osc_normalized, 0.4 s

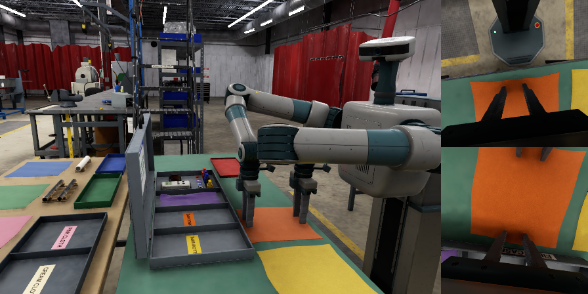R 494 -69 18, 0 0 -100, -1 100 0, 44. L 291 -62 19, 0 -1 -100, -1 100 -1, 45. Base. Camera 779 873 537, -18 -95 -24, -98 18 2

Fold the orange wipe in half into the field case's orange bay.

[0.000, 0.001, -0.025, 0.000, 0.000, 0.000, 0.31, -0.001, 0.000, -0.023, 0.000, 0.000, 0.000, 0.30, 0.000, 0.000, 0.000]
